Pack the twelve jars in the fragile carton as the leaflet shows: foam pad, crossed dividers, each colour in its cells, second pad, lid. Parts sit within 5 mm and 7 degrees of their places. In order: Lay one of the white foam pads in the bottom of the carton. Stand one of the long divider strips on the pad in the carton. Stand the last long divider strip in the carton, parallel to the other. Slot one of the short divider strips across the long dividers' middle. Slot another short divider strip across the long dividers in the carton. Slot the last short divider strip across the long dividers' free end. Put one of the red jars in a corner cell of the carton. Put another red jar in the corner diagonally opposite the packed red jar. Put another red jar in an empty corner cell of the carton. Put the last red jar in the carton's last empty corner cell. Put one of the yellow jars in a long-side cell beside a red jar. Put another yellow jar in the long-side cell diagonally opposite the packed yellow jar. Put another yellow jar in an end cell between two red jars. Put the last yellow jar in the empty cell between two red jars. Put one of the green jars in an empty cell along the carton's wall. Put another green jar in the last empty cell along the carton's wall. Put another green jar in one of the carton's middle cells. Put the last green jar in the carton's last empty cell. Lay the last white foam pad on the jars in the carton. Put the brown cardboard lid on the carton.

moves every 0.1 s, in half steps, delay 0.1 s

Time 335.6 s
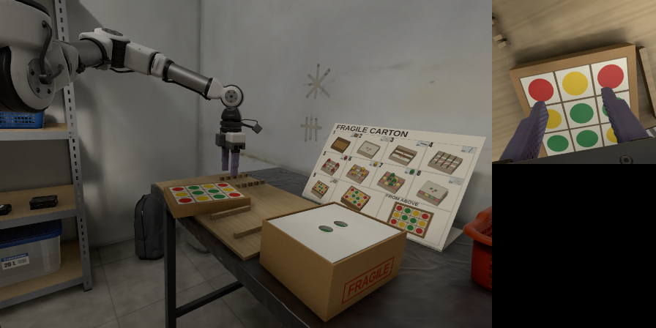C514 R487553439500600500547500412058e401467435

B441500501
B435500501
B431500501
B429500501
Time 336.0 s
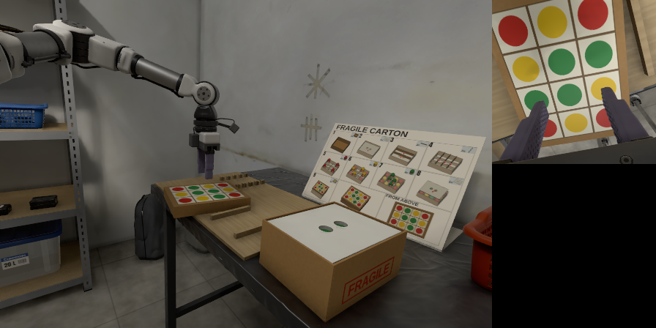C514 R469553427500600500547500412058e382467423

B429500500
B432500501
B437500501
B444500501
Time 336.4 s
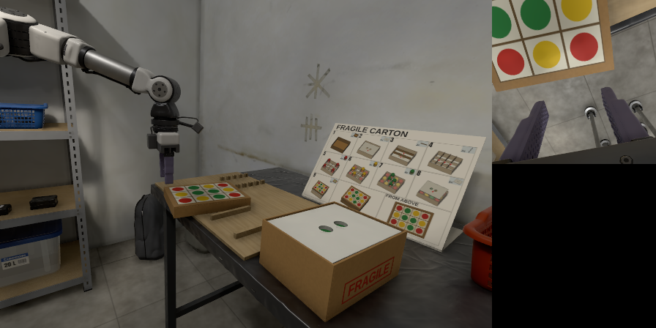C514 R445553410500600500547500412058e359467406

B453500500
B463500500
B475500500
B487500500
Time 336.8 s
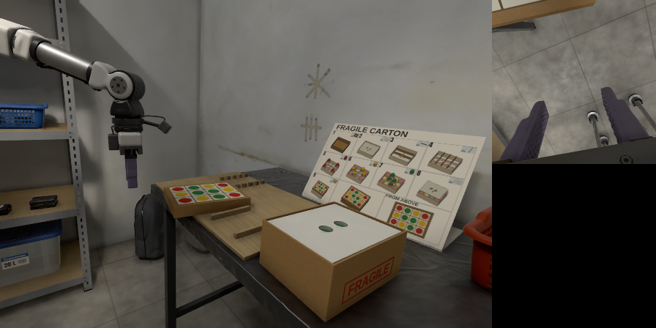C514 R429553399501600500547500412058e342467395

hold
hold
hold
hold
